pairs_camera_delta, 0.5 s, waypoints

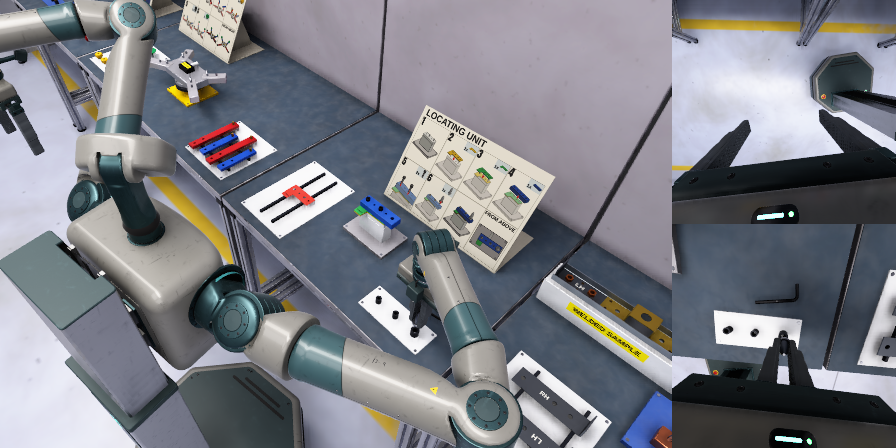R 193 223 1149, 0 68 73, 63 57 -53, 15. L -785 -215 1226, 0 68 73, 78 46 -43, 128. Base. Camera 1069, 0 -68 -73

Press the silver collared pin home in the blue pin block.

R: position x=-27 y=-182 z=+72 grip=-15 | L: position x=+0 y=+0 z=+0 rotation rx=+0.0 ry=+0.0 rz=+0.0 | base forward=+0 left=+0 turn_left=+0.0
